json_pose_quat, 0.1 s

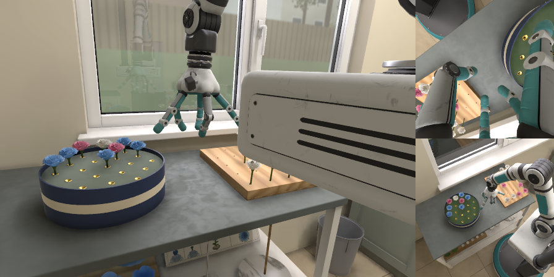R 503 22 200, 3 3 -100, 99 -16 2, 56, tips 0 -36 147, 111 -36 131, 21 29 147, -21 29 146, -113 -37 129. Base. Camera 8 370 347, 76 -59 -28, -61 -79 3
{"arm": {"position": [0.503, 0.022, 0.200], "rotation": [0.001, -0.762, -0.647, -0.019], "gripper": 0.056, "thumb": [0.000, -0.036, 0.147], "index": [0.111, -0.036, 0.131], "middle": [0.021, 0.029, 0.147], "ring": [-0.021, 0.029, 0.146], "little": [-0.113, -0.037, 0.129]}, "base": [0.000, 0.000, 0.000]}

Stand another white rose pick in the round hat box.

{"arm": {"position": [0.480, -0.019, 0.201], "rotation": [0.000, -0.787, -0.616, -0.019], "index": [0.114, -0.036, 0.128], "little": [-0.112, -0.036, 0.130]}}
